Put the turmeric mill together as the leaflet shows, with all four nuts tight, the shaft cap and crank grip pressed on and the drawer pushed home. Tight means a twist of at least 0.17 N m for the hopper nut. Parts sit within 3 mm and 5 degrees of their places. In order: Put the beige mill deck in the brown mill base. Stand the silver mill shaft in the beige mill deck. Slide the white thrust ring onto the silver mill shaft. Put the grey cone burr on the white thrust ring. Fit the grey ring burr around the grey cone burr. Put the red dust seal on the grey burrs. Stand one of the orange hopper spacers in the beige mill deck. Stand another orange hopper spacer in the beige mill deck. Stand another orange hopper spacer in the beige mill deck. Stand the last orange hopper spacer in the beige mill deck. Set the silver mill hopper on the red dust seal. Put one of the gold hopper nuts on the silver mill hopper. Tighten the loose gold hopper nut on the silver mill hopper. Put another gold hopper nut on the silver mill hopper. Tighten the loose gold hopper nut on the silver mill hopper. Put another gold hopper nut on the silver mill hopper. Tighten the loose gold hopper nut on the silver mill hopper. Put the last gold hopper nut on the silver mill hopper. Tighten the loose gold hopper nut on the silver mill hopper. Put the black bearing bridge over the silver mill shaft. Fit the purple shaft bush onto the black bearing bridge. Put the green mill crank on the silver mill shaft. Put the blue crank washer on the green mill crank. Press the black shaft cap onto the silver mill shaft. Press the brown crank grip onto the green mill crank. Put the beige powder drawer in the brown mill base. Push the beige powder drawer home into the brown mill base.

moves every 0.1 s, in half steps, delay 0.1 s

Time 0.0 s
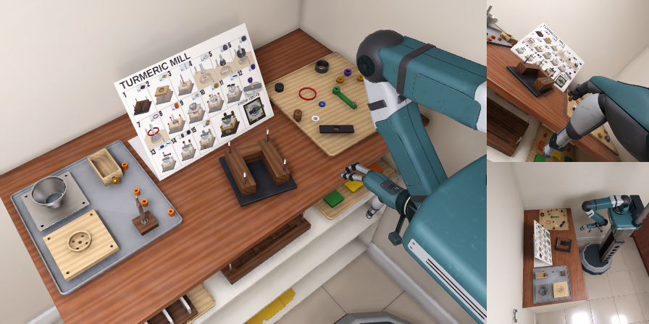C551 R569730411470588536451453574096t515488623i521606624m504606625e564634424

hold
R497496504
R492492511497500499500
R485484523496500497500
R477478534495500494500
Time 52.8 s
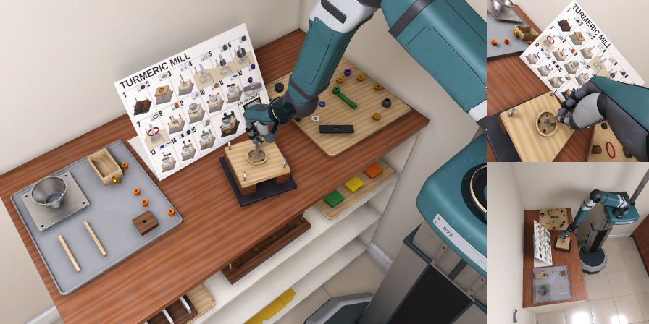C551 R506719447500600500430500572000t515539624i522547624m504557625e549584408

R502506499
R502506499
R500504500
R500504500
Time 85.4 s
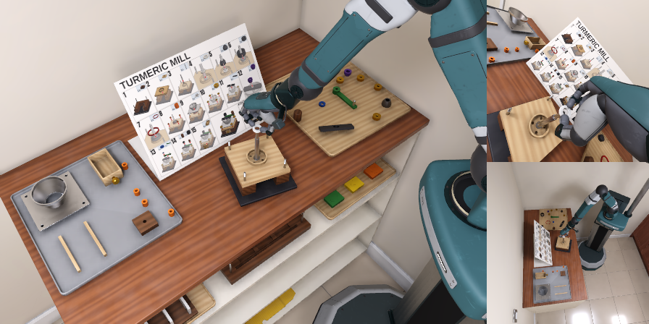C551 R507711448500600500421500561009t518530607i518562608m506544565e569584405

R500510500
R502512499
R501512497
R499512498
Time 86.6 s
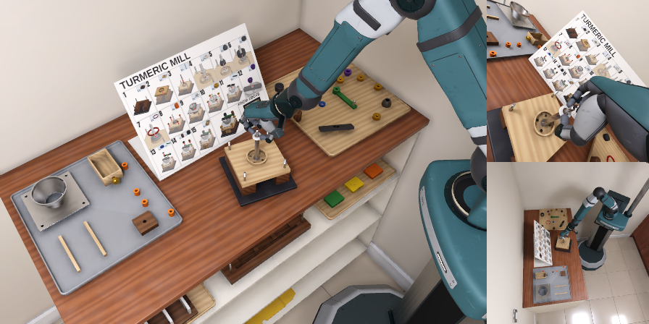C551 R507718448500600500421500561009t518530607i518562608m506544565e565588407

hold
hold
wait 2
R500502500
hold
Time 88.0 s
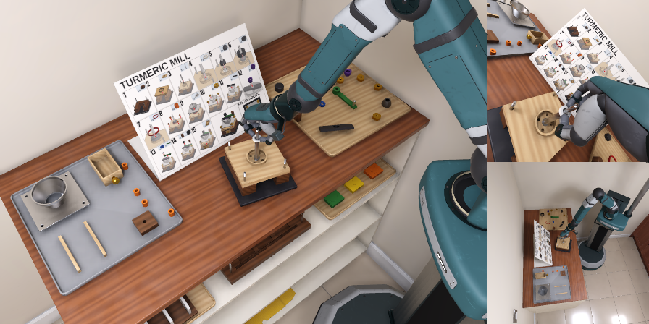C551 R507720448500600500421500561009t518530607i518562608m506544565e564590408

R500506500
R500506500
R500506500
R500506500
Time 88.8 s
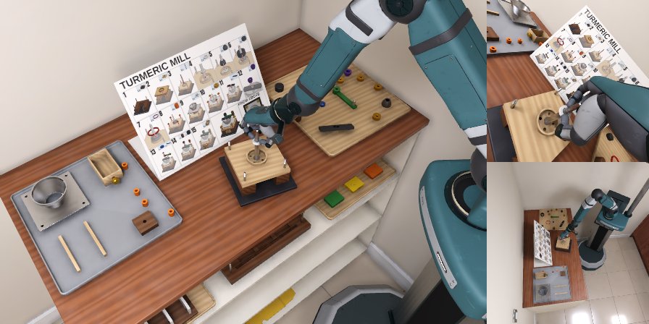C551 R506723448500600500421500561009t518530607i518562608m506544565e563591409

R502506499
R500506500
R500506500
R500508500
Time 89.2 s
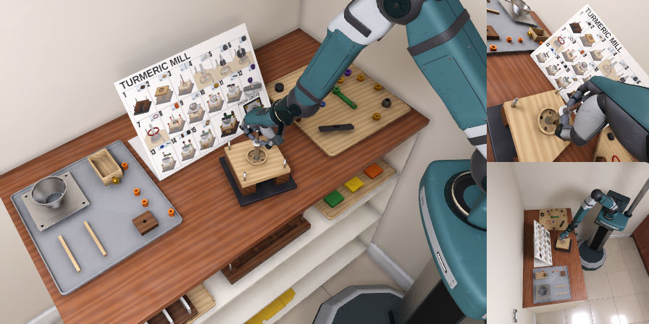C551 R507724448500600500421500561009t518530607i518562608m506544565e562592410

R500508500
R500506500
R500506500
R500506500
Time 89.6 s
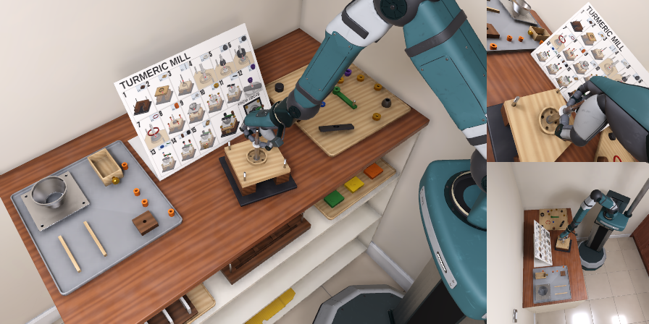C551 R507726448500600500421500561009t518530607i518562608m506544565e561593411

hold
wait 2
Rt500501499i500498499
Rt500499500i500499500
Rt500498500i500502500
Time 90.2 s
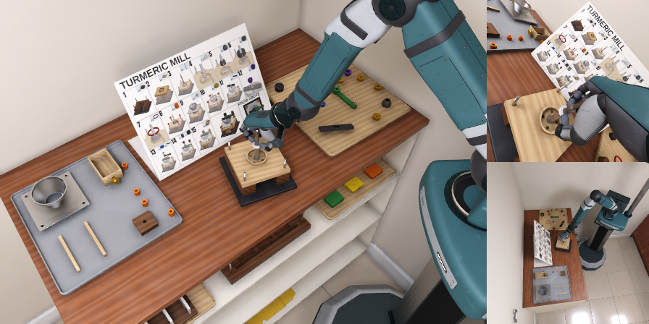C551 R507726448500600500421500561009t518530607i518562608m506544565e561594411

Rt500495501i500505500
Rt499495500i499507500m500500502
Rt499497500m500499505
Rt499499499m500500506
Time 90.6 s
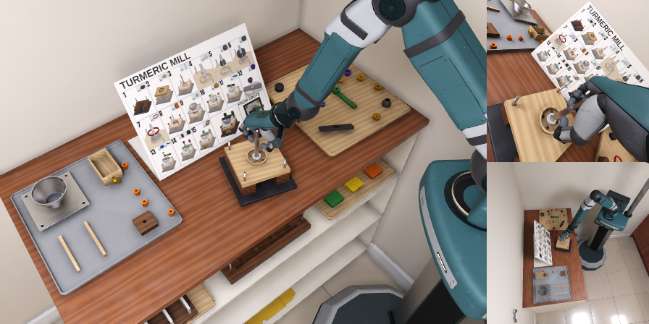C551 R507726448500600500421500561016t518525607i518568608m506544566e561594411

Rm500500506
Rt500499500i500501500m500500505
Rt500499500
R500498500
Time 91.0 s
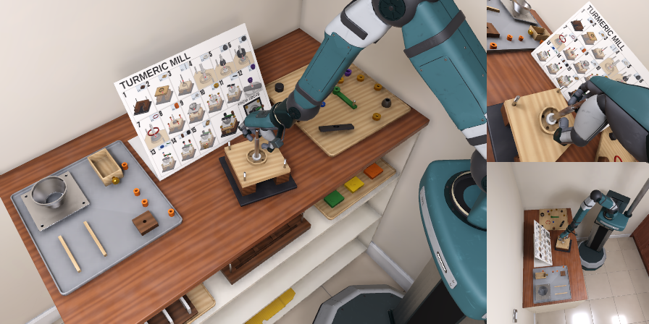C551 R507726448500600500421500561017t517524607i517569608m506544573e561594411

R500494500m500500501
R500486500
R500476500
R500464500
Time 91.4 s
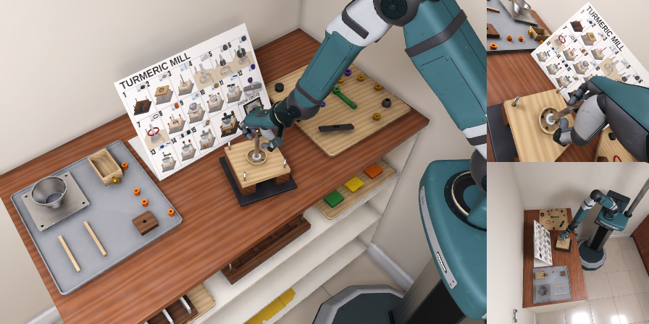C551 R507724448500600500421500561018t517524607i517570608m506544574e562592410

R500452500
R498444501
R500444500
R500450500
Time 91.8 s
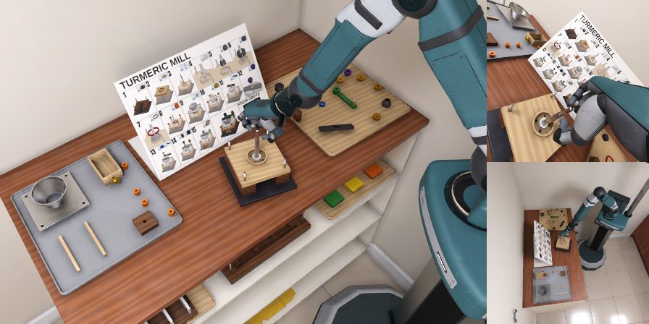C551 R506714448500600500421500561018t517524607i517570608m506544574e568585405

R500458500
R500470500
R500482500
R498488501
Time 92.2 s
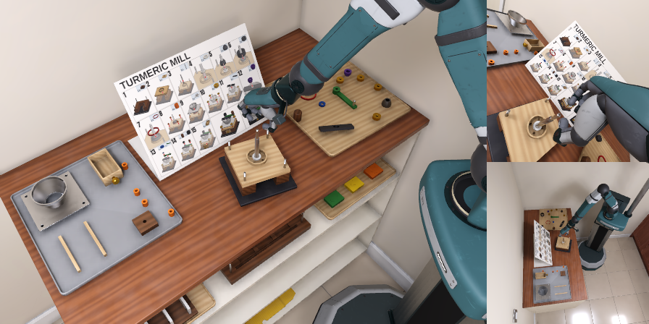C551 R507706448500600500421500561018t517524607i517570608m506544574e572581402

hold
hold
hold
R511502504500502500500
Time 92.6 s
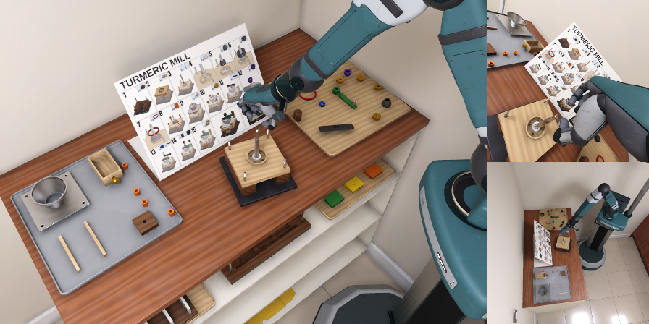C551 R506705448500600500421500561018t517524607i517570608m506544574e572581402

R522502509500504500500
R537500520500508500500
R551500531500512500500
R566504539500518500500
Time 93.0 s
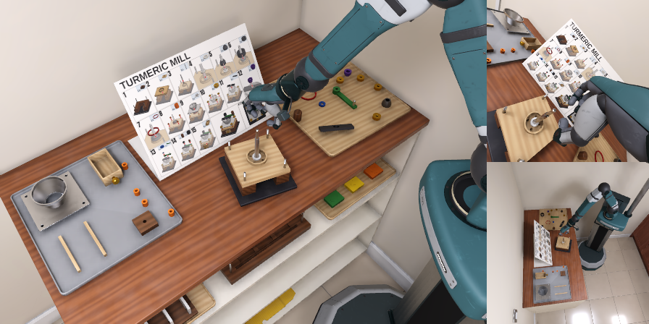C551 R512705451500600500424500565018t517524607i517570608m506544574e575580403

R579508548500522500500
R588512552500524500500
R590518556500524500500t500499500i500501500
R593524557500524500500
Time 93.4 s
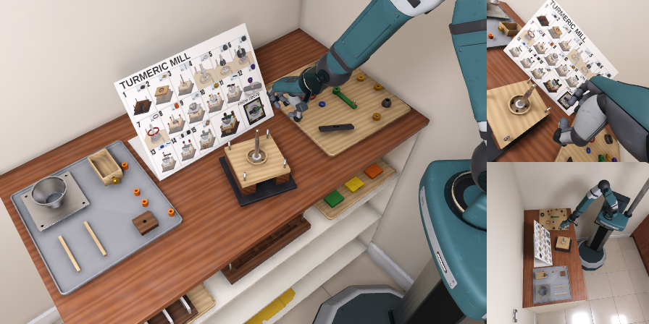C551 R528707461499600500435500576018t517524607i517570608m506544574e581579408

R593528557501524497500t500498500i500502500
R591528558501524497500t500499500
R591528558502524499500
R593530557502524499500
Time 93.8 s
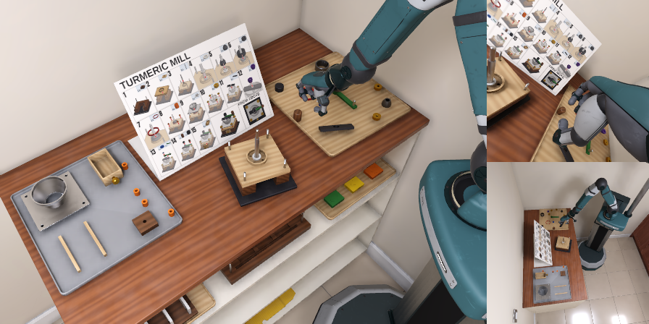C551 R547713472500600499450500586021t517522607i517572608m506544574e586582416

R593530557500524500500t499499500i499501500
R592528559500524500500
R592528559502524499500
R594528559502522499500t500499500
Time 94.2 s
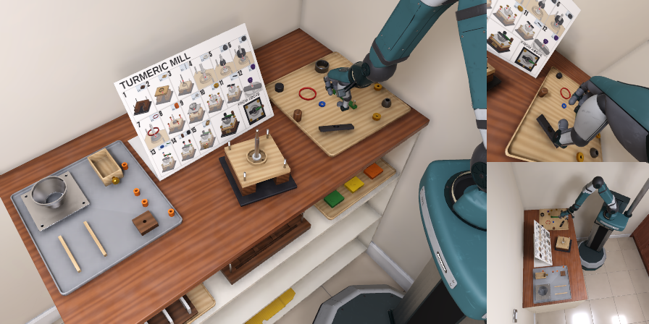C551 R565719484499600500466500594022t516521607i516573608m506544574e593587425

R593528557499522498500t500499500i500501500
R591528558500522500500t500499500
R591528558502522499500t500498500i500502500
R592528555502520499500t500499500
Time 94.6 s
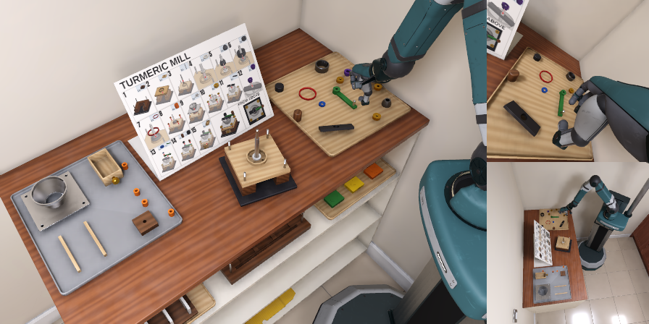C551 R584725496500600500482500598023t516520607i516573608m506544574e601593434

R593528552502520499500t500499500
R587532550500518500500
R582536549500516500500
R567542541502512499500
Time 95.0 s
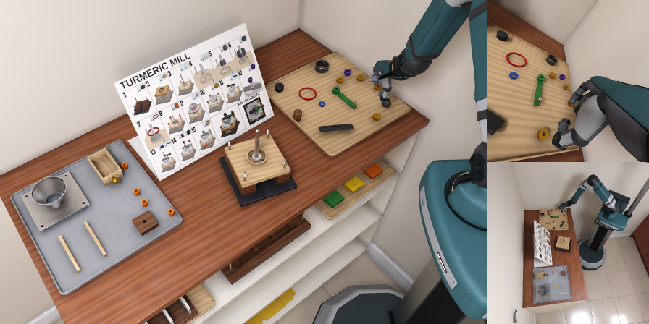C551 R602732507500600499496501600025t516519607i516575608m506544574e609601441

R549548532502510499500
R533546522
R521540516500504500500
R514528511
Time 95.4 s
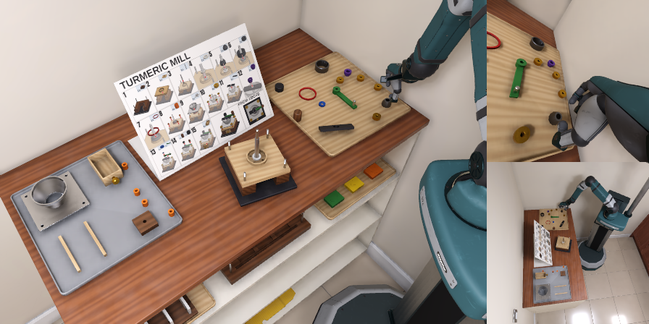C551 R611741513500600500502500600025t516519607i516575608m506544574e613610447

R509518505
R505510502
hold
hold
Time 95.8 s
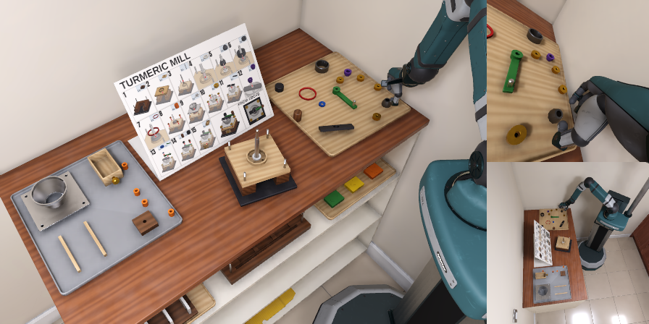C551 R612745515500600500503500600025t516519607i516575608m506544574e614613448

hold
R498504501
R496510502
R497516504
R497520504
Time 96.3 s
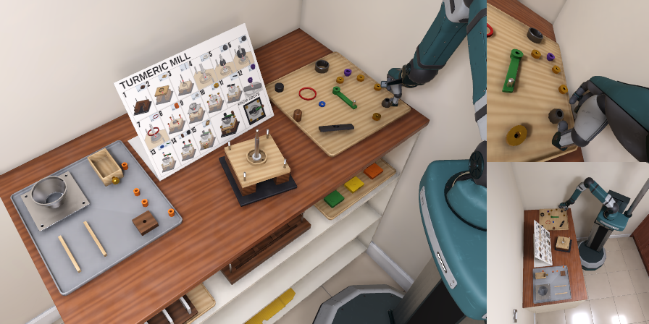C551 R612747515500600500503500600025t516519607i516575608m506544574e614615449

R498524501
R498524501
R499524498
R500520500502500499500
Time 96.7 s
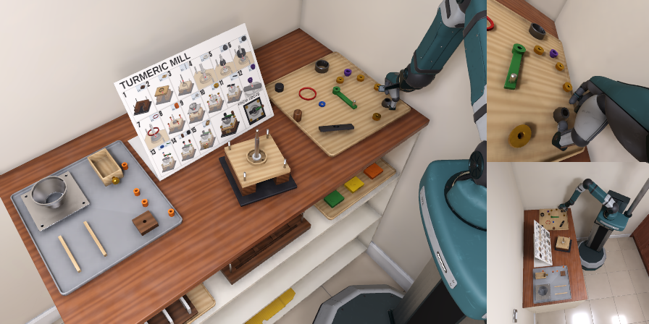C551 R612752515500600500503500600025t516519607i516575608m506544574e614619451

R500516500
R500510500
R500508500
R501506497
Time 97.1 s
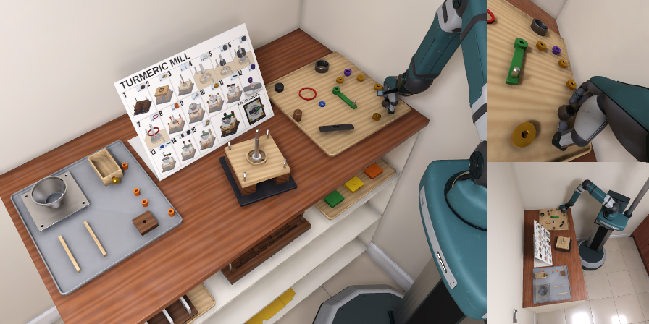C551 R612755515500600500503500600025t516519607i516575608m506544574e614621452

hold
hold
hold
Rt501505500i501494500
hold
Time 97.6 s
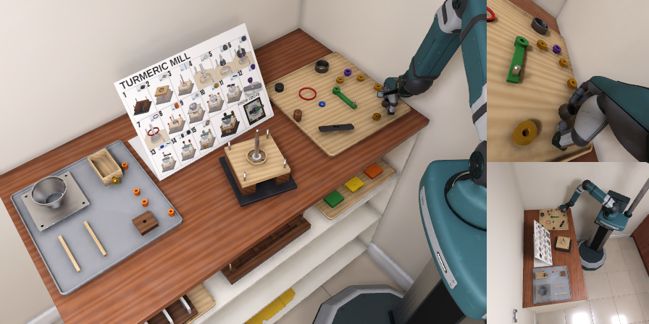C551 R612755515500600500503500600025t516519607i516575608m506544574e614621452

hold
Ri500494500
Ri500494500
Rt500502500i500500499
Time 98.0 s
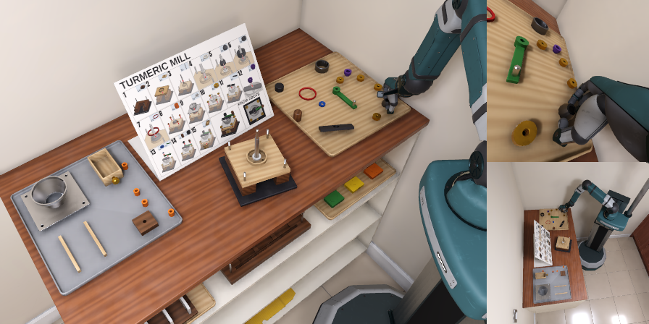C551 R612755515500600500503500600017t517524607i517568608m506544574e614621452

Rt500503499i500502499
Rt500501499i500500499
Rt500501499i501495499m500500499
Rt500503499i501492498m500500497
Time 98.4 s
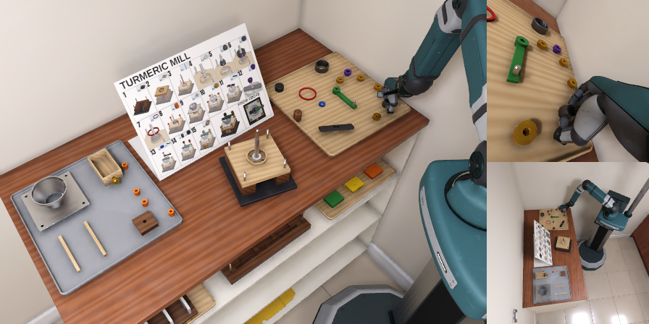C551 R612755515500600500503500600015t517526606i517567607m506544574e614621452

Rt500505499i501492498
Rt500505498m500500497
Rt500506498i501493498m500500497
Rm500500497
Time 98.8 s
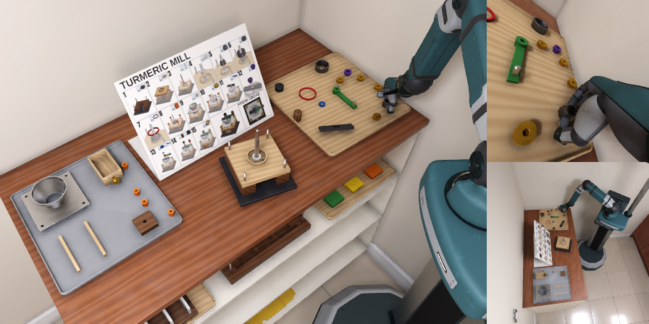C551 R612755515500600500503500600014t517526607i517565608m506544571e614621452

Rm500500497
hold
Rm500500497
hold
R499500503
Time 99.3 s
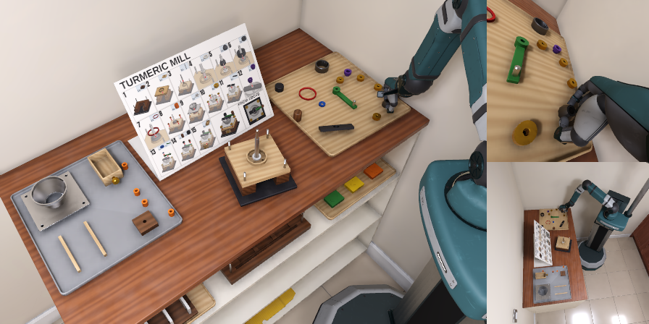C551 R612755515500600500503500600013t517526607i517565608m506544566e614621452

R499496503m500501497
R500490500
R499482498
R500478500
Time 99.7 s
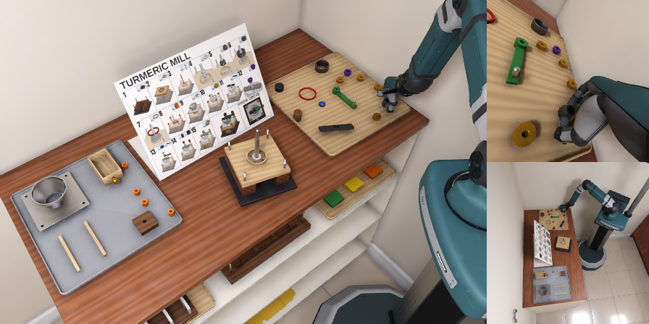C551 R612754515500600500503500600014t517526607i517565608m506545563e614620451

R498474501500500500500
R497476499
R496476497
R496478497
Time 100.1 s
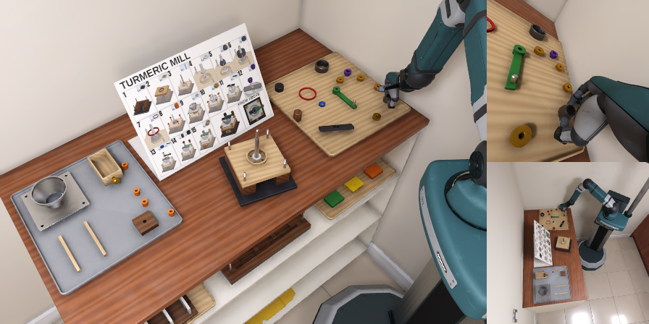C551 R611749515500600500503500600014t517526607i517565608m506545563e613615449

R496480497500498500500
R497488499
hold
hold
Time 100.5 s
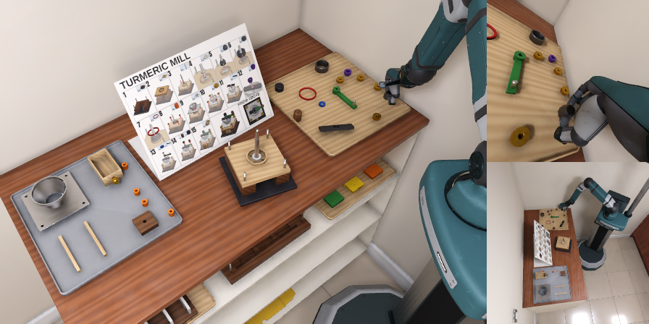C551 R611745515500600500502500600014t517526607i517565608m506545563e613613448

hold
R496494497
R494488496
R490478494500498500500
